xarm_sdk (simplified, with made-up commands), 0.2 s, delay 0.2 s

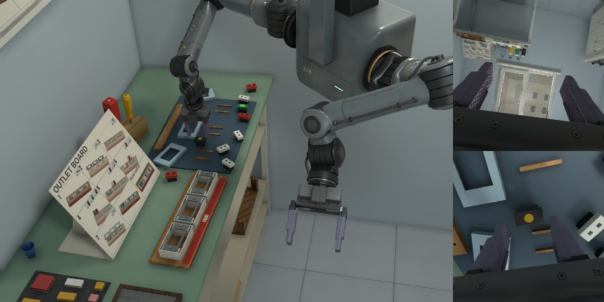R 255 -481 72, -4 -4 -100, -66 75 0, 57. L 511 431 420, 67 55 -50, -64 77 0, 94. Base. Camera 1136 1103 1403, -42 -66 -62, -81 58 -7
right.set_servo_cartesian([254.6, -480.8, 72.2, -179.8, -3.1, -138.9])
right.set_gripper_position(514)
left.set_servo_cartesian([511.3, 430.8, 420.0, -179.7, 60.0, -139.8])
left.set_gripper_position(850)
base.move(0.0, 0.0, 0.0)

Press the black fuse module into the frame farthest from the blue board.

right.set_servo_cartesian([249.0, -485.2, 63.7, -179.9, 0.0, -138.9])
left.set_servo_cartesian([511.5, 430.9, 420.1, -179.8, 60.1, -139.8])
base.move(0.0, 0.2, 0.0)
